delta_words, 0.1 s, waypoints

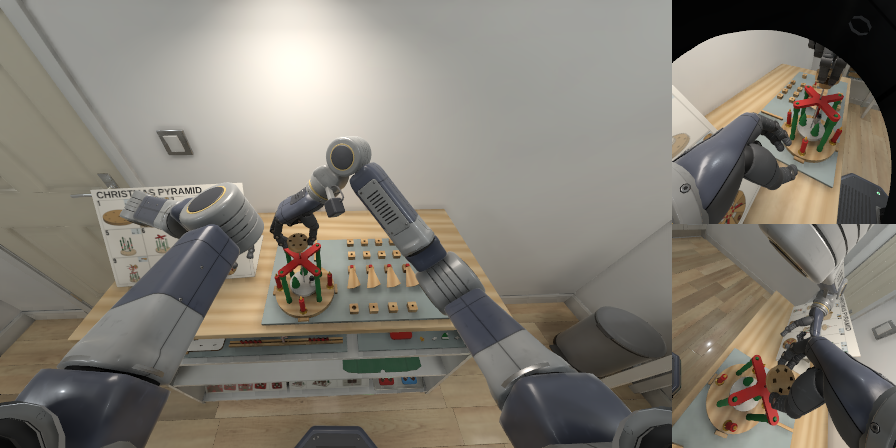R -90 385 366, 0 100 2, -100 0 -2, 42, tips 15 20 124, 24 76 125, 6 78 125, -10 42 56, -22 42 51. L -252 468 380, 44 79 -43, -70 0 -71, 28, tips 15 -25 125, 24 -69 125, 7 -68 126, -10 -40 66, -22 -39 60. Base. Camera 620, 0 67 74, 100 0 0

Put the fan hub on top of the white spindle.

R right 0 tipaway 0 open 11t500493500i500506500m500506500r500500501l501499501 L right 0 ccw 1 open 1t499501500r500500500l501500498 B500500500
